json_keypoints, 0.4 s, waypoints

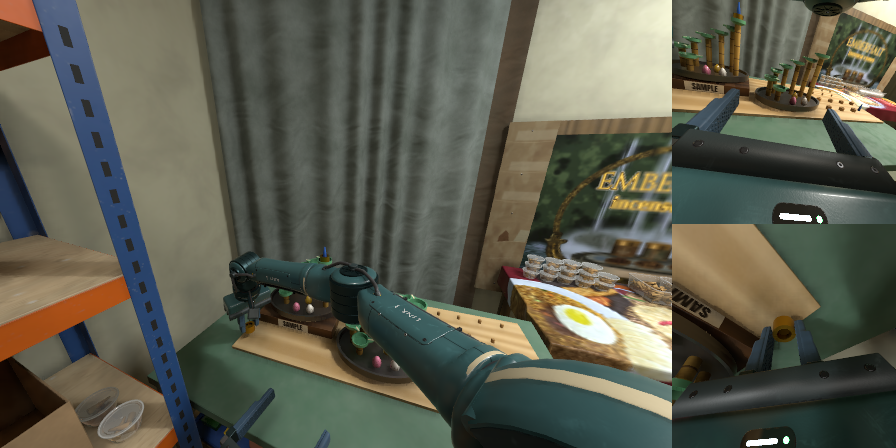R 674 -184 52, 21 1 -98, -7 100 0, 28. L 344 -157 111, 33 -94 7, -94 -34 0, 110. Base. Head -38 18. Camera 103 -57 527, 75 -58 -31, -61 -79 0
{"right": {"points": [648.9, -185.1, 169.7, 675.3, -208.1, 52.4, 672.0, -159.7, 52.2]}, "left": {"points": [304.0, -43.8, 102.8, 282.9, -178.3, 111.4, 405.4, -134.7, 110.9]}, "base": [0.0, 0.0, 0.000], "head": [-0.662, 0.313]}

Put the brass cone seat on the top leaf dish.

{"right": {"points": [642.8, -188.0, 224.4, 669.2, -209.0, 107.0, 666.2, -163.8, 107.0]}, "left": {"points": [303.1, -43.5, 102.9, 282.7, -178.1, 111.9, 404.9, -133.9, 110.9]}, "base": [-0.3, 0.1, 0.000]}
